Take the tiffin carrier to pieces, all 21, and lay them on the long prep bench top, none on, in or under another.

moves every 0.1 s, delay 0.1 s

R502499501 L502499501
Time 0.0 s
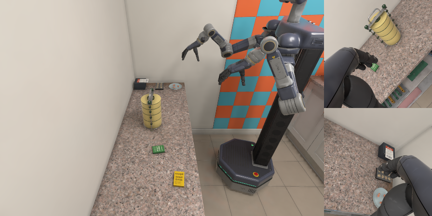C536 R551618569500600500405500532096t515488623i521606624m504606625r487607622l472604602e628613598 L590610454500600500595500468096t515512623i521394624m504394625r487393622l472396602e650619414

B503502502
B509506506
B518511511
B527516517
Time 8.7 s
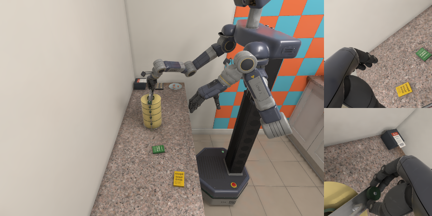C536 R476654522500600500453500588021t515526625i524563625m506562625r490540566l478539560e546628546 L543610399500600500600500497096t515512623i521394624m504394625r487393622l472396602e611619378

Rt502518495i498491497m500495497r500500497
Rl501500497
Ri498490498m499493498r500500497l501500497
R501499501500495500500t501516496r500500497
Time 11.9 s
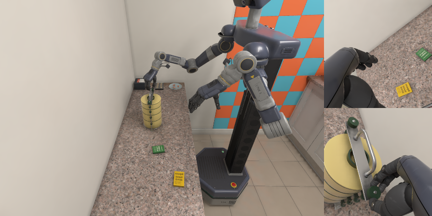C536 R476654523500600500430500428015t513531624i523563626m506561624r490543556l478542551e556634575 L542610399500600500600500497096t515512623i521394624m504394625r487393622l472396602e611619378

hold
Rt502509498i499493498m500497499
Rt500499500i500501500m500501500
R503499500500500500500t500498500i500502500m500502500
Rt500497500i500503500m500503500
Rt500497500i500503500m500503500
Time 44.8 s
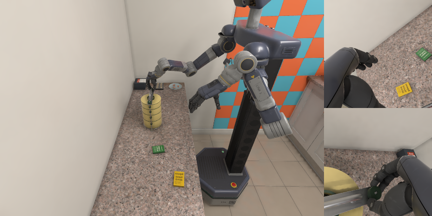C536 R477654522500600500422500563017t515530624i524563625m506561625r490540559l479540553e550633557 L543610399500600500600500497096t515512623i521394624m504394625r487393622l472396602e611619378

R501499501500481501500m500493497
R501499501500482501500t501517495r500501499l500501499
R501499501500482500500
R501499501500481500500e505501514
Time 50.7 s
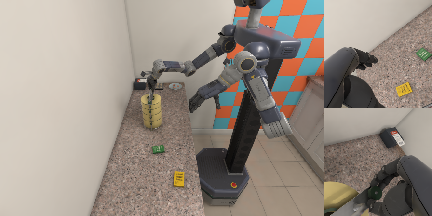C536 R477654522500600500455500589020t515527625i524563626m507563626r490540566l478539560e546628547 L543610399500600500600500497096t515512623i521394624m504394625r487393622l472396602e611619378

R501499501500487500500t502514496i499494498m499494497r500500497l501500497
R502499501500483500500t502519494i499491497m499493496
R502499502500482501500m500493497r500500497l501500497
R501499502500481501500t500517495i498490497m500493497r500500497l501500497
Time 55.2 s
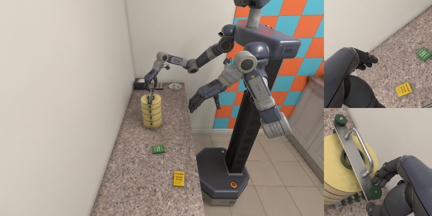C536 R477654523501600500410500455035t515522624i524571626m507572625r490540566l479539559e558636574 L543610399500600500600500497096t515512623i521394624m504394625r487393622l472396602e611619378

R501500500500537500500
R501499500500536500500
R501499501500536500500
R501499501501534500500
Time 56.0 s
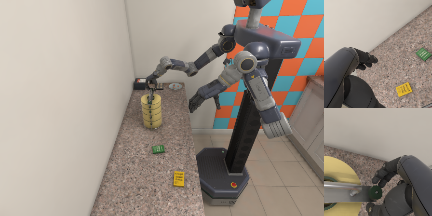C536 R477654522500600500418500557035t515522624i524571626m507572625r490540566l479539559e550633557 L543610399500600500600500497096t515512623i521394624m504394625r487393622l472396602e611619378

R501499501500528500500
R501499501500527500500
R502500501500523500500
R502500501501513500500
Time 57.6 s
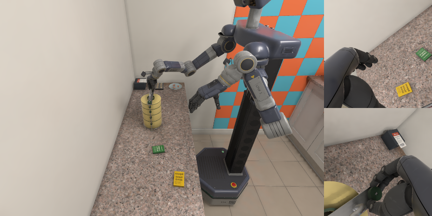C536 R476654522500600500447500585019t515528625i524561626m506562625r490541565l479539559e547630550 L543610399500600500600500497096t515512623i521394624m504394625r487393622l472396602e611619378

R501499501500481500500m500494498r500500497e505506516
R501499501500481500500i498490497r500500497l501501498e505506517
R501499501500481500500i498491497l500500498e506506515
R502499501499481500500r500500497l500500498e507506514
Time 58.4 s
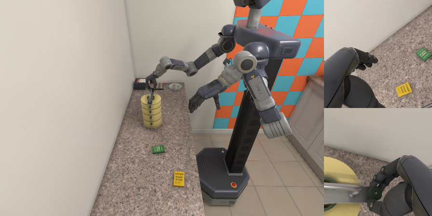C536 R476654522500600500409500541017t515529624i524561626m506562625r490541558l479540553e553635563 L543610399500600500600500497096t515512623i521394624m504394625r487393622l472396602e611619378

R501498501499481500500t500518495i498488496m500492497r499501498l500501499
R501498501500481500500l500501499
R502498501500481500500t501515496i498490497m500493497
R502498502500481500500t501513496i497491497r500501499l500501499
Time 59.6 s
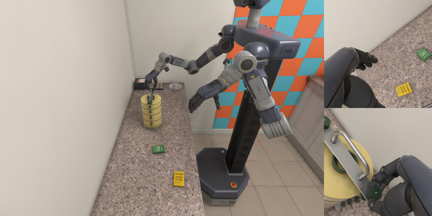C536 R476654522500600500410500457017t515530624i525561626m507562626r490543556l478542551e558636575 L543610399500600500600500497096t515512623i521394624m504394625r487393622l472396602e611619378

R502498502500481500500
R502498502500481500500
R502498502500483500500
R502498502500490500500
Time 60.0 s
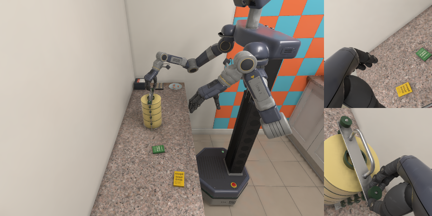C536 R476654522499600500426499432017t514530624i525561626m507562626r490543556l478542551e556633576 L543610399500600500600500497096t515512623i521394624m504394625r487393622l472396602e611619378

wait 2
Rt501512497i498491497m500494497
Rt500503499i499497499m500498499
Rt500499500i500501500m500501500
Rt500498500i500502500m500502500
Rt500497500i500503500m500503500
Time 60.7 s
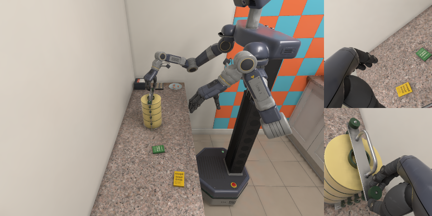C536 R476654522499600500430499428019t514529624i525562627m507564626r490543556l478542551e556633576 L543610399500600500600500497096t515512623i521394624m504394625r487393622l472396602e611619378

Rt500495500i499504499m500504499
Rt500494500i500511499m500508499r500497503l500499501
Rt501496500i499508499m500506499r500498506l501498505
Ri499504500m500503500r500499504l500498504
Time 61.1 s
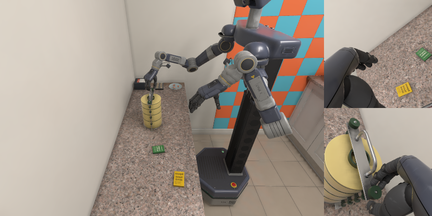C536 R477654523499600500430500428032t514523624i525570626m507571625r490541557l478541551e556633576 L543610399500600500600500497096t515512623i521394624m504394625r487393622l472396602e611619378

Rr500500507l501498506
R501500501500502500500
R501500501500509500500l501500504
R501501501500517500500r500500502l500500502
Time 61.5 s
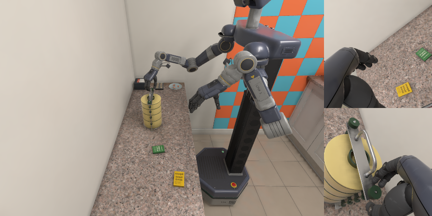C536 R476654523500600500428500431035t515522624i524572626m507572625r490540565l479539558e556634576 L543610399500600500600500497096t515512623i521394624m504394625r487393622l472396602e611619378

R501501501500528500500
R501500500500536500500
R501499500500538500500e499504489
R501499500500537500500e495500487
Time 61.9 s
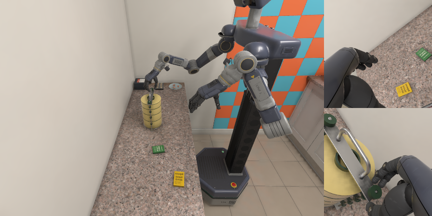C536 R477654523500600500405500469035t515522624i524572626m507572625r490540566l479539559e558637572 L543610399500600500600500497096t515512623i521394624m504394625r487393622l472396602e611619378

R501499501500536500500e492499484
R501500501500535500500e490497481
R501500501500534500500e488494479
R501499501500533500500
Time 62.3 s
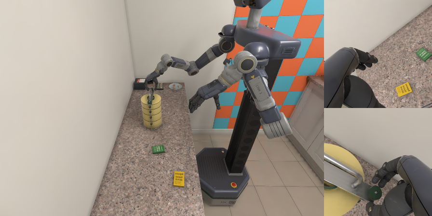C536 R476654522500600499403500524035t515522624i524572626m507572625r490540566l479539559e554636565 L543610399500600500600500497096t515512623i521394624m504394625r487393622l472396602e611619378

R501499501501532500500
R501499500501530500500
R502499500500529500500
R502499501500528500500
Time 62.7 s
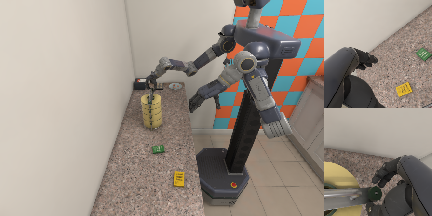C536 R476654522500600500421500562035t515522624i524572626m507572625r490540566l479539559e550633557 L543610399500600500600500497096t515512623i521394624m504394625r487393622l472396602e611619378

R501500501500527500500
R501500501500523500500
R502499501500513500500
hold
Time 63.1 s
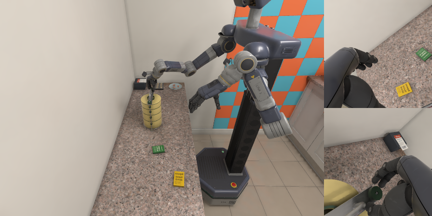C536 R477654522500600500452500588035t515522624i524572626m507572625r490540566l479539559e546628547 L543610399500600500600500497096t515512623i521394624m504394625r487393622l472396602e611619378

hold
Rt500505500i500493500m500495500
hold
Ri500493499m500495500
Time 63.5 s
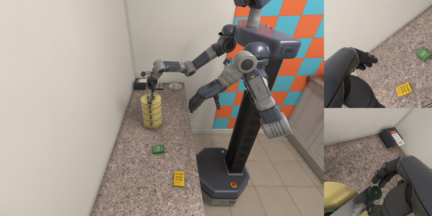C536 R477654522500600500455500590030t515524624i524568626m507570625r490540566l479539559e546628547 L543610399500600500600500497096t515512623i521394624m504394625r487393622l472396602e611619378

Rt500504500i500493499m500495500
Rt500504500i500494500m500495500
Rt500504500i499500500m500495500
R501499501500498500500t500499500i499501500m500495500
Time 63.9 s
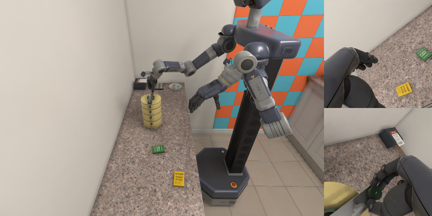C536 R477654522500600500455500589020t515528625i524563626m507563625r490540566l479539559e546628547 L543610399500600500600500497096t515512623i521394624m504394625r487393622l472396602e611619378

R500500501500491500500m500494500
R501500501500484500500t500506499i500494499m499498499e503505515
R501499501500481500500t501514497i499491498m499497498r500500497l500501498
R501499501499481500500t501519494i499490497m499495496l501500497
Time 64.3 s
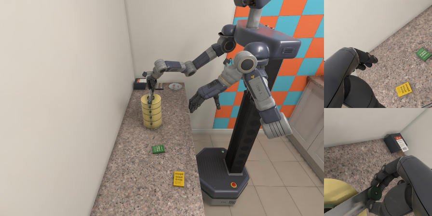C536 R477654522500600500441500581019t515528625i524563626m506561626r490540566l479539559e547630552 L543610399500600500600500497096t515512623i521394624m504394625r487393622l472396602e611619378

R501499501499482500500t501514496i499493498m500496498r500500497l501501497
R501499501500482500500r500500497l501501498
R501499501500481500500t501512497i499492498r500500497l500500498
R501499501500481500500r500500497l500500498
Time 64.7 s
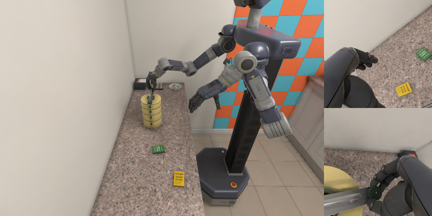C536 R477654522500600500420500561017t515529624i524562626m506561625r490540562l479540556e550633558 L543610399500600500600500497096t515512623i521394624m504394625r487393622l472396602e611619378

R501499501500481501500
R501499501499481501500r500501497l500501498
R501499501499481500500
R501499501500481500500e504501513
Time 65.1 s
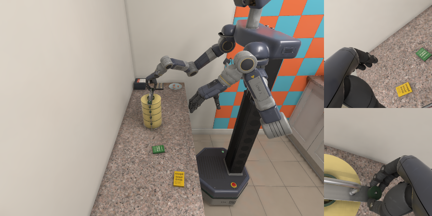C536 R477654522500600500406500535017t515529624i525562626m506561625r490541559l479540553e554636564 L543610399500600500600500497096t515512623i521394624m504394625r487393622l472396602e611619378

R502498501500482500500i498492497r500501498l500501498
R502498501500482500500
R501498501500481500500t501513496i498491497
R501498501499481500500t501515496i498490497m500495498r499501499
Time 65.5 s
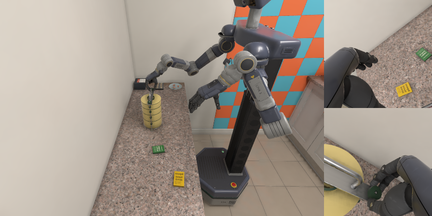C536 R476654522500600500401500510017t515529624i524563626m506561625r490542557l478542551e556637568 L543610399500600500600500497096t515512623i521394624m504394625r487393622l472396602e611619378

R501498501499481500500t501513496i498491497m500496498
R501498501500481500500t501514496i498490497m500495498r500501499
R502498501500482500500t501516495i498489496m500494497
R502498501499482500500t501517495
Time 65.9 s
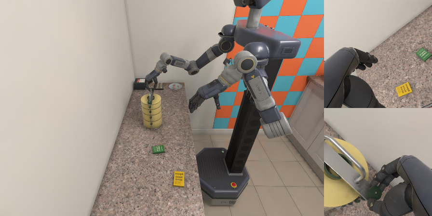C536 R476654522500600500402500480017t515529624i524563626m506561625r490542556l478542551e557637572 L543610399500600500600500497096t515512623i521394624m504394625r487393622l472396602e611619378

R502498501499481500500i498488496e500495509
R502498501500481501500e498494509
R502498501500481501500
R502498502500481500500
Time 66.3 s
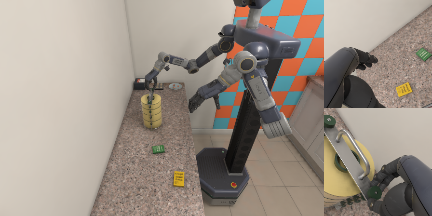C536 R476654522500600500412500453017t515530624i524563626m506561625r490543556l478542551e557635575 L543610399500600500600500497096t515512623i521394624m504394625r487393622l472396602e611619378

R502498501500481500500
R502498501500483500500
R502498501499490500500
hold
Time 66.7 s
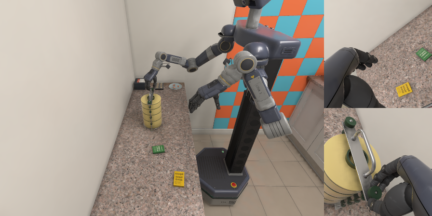C536 R476654522500600500429500429017t515530624i524563626m506561625r490543556l478542551e556633577 L543610399500600500600500497096t515512623i521394624m504394625r487393622l472396602e611619378

hold
Rt501511497i499491498m500496499
Rt500503499i500497499m500499499
Rt500499500i500501500m500501500
R502498501t500498500i499502500m500502500
Rt500497500i499503500m500503500
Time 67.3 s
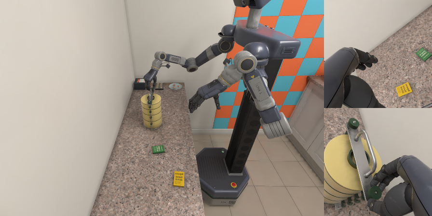C536 R476654522500600499430499429020t515529624i524565626m506563625r490543556l478542551e556633577 L543610399500600500600500497096t515512623i521394624m504394625r487393622l472396602e611619378

Rt500496500i500505500m500505500r500500501
Rt500494500i500507499m500509499r500497503l500499501
Ri500505499m500506500r500498506l500498505
Rr500499504l500499504
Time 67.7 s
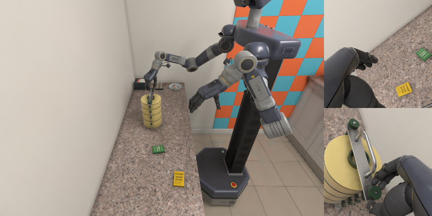C536 R477653522500600499430499429032t514524624i524571625m506570625r490541558l478541552e556633577 L543610399500600500600500497096t515512623i521394624m504394625r487393622l472396602e611619378

Rr500500503l500499503
R501500501500502500500r500500502l501498503
R501500501500509500500
R502501501500517500500i500499500r500500502l501499502
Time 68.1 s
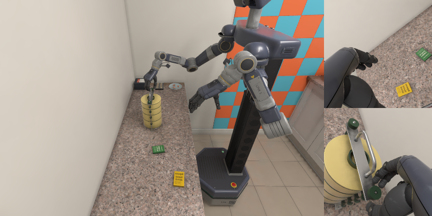C536 R476654522500600499429499430035t514522624i523572625m506571625r490540562l478539556e556633577 L543610399500600500600500497096t515512623i521394624m504394625r487393622l472396602e611619378

R502501501500527500500r500500502l500500501
R501500501501536500500r500500502l500501501
R501500501501538500500r500500502
R501499501500537500500l500501501e495501487
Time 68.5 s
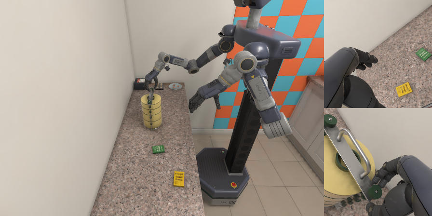C536 R477654523500600500405500470034t514522624i523571625m506571625r490540565l479539558e558637572 L543610399500600500600500497096t515512623i521394624m504394625r487393622l472396602e611619378

R501499500500536500500e491497485
R500499501500536500500l500500501
R501500501500534500500
R502499501501533500500
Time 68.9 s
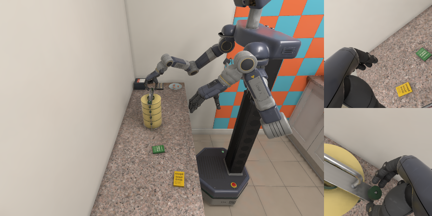C536 R476654523500600499403500524034t514522624i523571625m506571625r490540566l479539559e554636565 L543610399500600500600500497096t515512623i521394624m504394625r487393622l472396602e611619378

R502499501501532500500
R501499500500530500500
R501499501500529500500
R501499501500528500500e488486479
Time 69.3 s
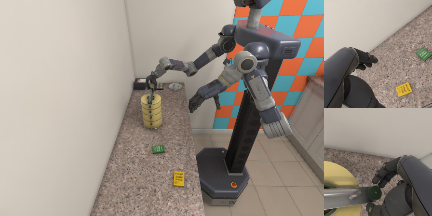C536 R477654522500600500425500566034t514522624i523571625m506571625r490540566l479539560e549632554 L543610399500600500600500497096t515512623i521394624m504394625r487393622l472396602e611619378

R501500501500526500500e489485480
R501500501500523500500
R501500501500513500500
R501499501500504500500
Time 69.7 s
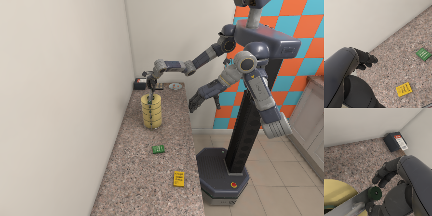C536 R477654522500600500454500589034t514522624i523571625m506571625r490540566l479539560e545627547 L543610399500600500600500497096t515512623i521394624m504394625r487393622l472396602e611619378

hold
Rt501505500i500496500m500495500
hold
Ri500496500m500495500
